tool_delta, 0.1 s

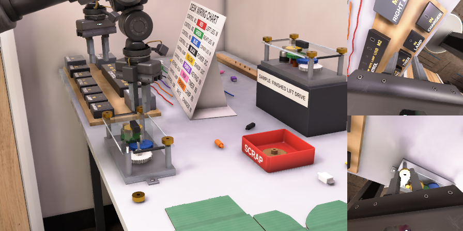R -97 383 1108, 0 100 -1, 85 -1 -53, 24. L -240 318 1390, 0 100 0, -81 0 -59, 35. Base. Camera 1272, -1 35 94, 100 3 0

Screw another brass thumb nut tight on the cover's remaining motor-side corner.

R501498500501501532497 L500500500 B500500500
